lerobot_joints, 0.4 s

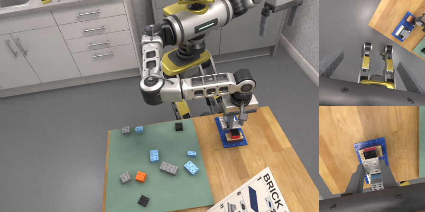R joints 86 32 -84 94 -93 94 86, 465 -119 115, 0 0 -100, -41 -91 0, 31. L joints 131 30 -91 93 -53 106 -117, 370 105 386, 0 0 -100, -9 -100 0, 110. Torso joints 322. Base. Camera 851 -563 823, -65 25 -72, 48 87 -13
{"right_j1.pos": 85.6, "right_j2.pos": 32.1, "right_j3.pos": -84.4, "right_j4.pos": 94.2, "right_j5.pos": -93.4, "right_j6.pos": 93.7, "right_j7.pos": 85.9, "right_grip.pos": 28, "left_j1.pos": 130.9, "left_j2.pos": 29.8, "left_j3.pos": -91.0, "left_j4.pos": 92.6, "left_j5.pos": -52.7, "left_j6.pos": 106.4, "left_j7.pos": -117.3, "left_grip.pos": 100, "t1.pos": 321.6, "forward.pos": 0.0, "left.pos": 0.0, "turn_left.pos": 0.0}

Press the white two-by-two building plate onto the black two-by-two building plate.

{"right_j1.pos": 84.6, "right_j2.pos": 31.7, "right_j3.pos": -84.9, "right_j4.pos": 93.8, "right_j5.pos": -94.4, "right_j6.pos": 92.5, "right_j7.pos": 85.8, "right_grip.pos": 1, "left_j1.pos": 130.9, "left_j2.pos": 29.8, "left_j3.pos": -91.0, "left_j4.pos": 92.6, "left_j5.pos": -52.7, "left_j6.pos": 106.4, "left_j7.pos": -117.3, "left_grip.pos": 100, "t1.pos": 321.6, "forward.pos": 0.1, "left.pos": 0.0, "turn_left.pos": 0.0}
